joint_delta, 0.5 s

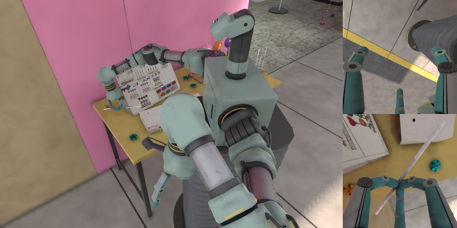R joints 80 46 -101 57 130 -98 -36, 528 -424 107, -21 5 -98, 24 97 0, 4, tips 0 -13 132, 7 5 133, -7 4 133. L joints 142 74 -94 133 -105 146 -82, 242 339 469, 0 0 -100, 0 -100 0, 142, tips 0 82 147, 71 -41 147, -71 -41 147. Torso joints 419. Base. Camera 275 654 988, -3 -75 -66, -100 8 -4

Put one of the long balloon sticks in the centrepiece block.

R504495501498528485519496t500503498i495497496m504498496 B500500500
